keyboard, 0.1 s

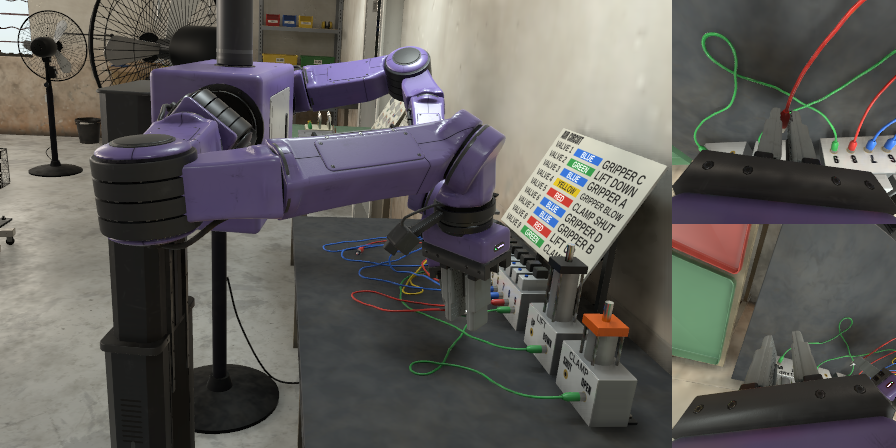R 178 328 707, 15 98 13, -64 0 77, 23. L 234 461 1021, 27 96 -7, 25 0 97, 12. Base. Camera 541, 2 30 95, 100 -5 0

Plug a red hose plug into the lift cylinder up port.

L> d10 f1 s1 q3 x12
